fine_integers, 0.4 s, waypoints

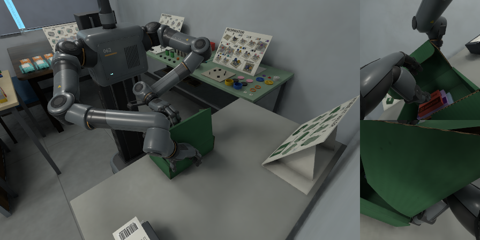R 648 -67 867, -1 0 -100, 10 99 0, 68, tips 18 5 123, 27 89 125, 6 89 124, -16 90 121. L 509 -28 950, 64 1 -77, -77 -2 -64, 60, tips 17 -9 124, 27 -85 125, 6 -84 124, -16 -85 121. Base. Camera 1012 -361 1458, -62 48 -62, 64 77 -4
64811,-6678,86743,-1626,-31313,-8,6790,1808,497,12338,2744,8932,12476,560,8943,12430,-1641,8962,12117,50923,-2826,94955,-18349,17950,-6519,5950,1665,-850,12358,2698,-8455,12511,560,-8446,12435,-1599,-8499,12118,0,0,0

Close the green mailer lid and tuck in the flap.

64804,-6642,86737,-1651,-31329,-43,6904,1802,389,12438,2737,8953,12475,560,8984,12439,-1676,8941,12117,49523,-2583,96283,-18681,18637,-5983,4996,1665,-1350,12358,2698,-8054,12511,560,-7949,12435,-1599,-7999,12118,-12,0,0
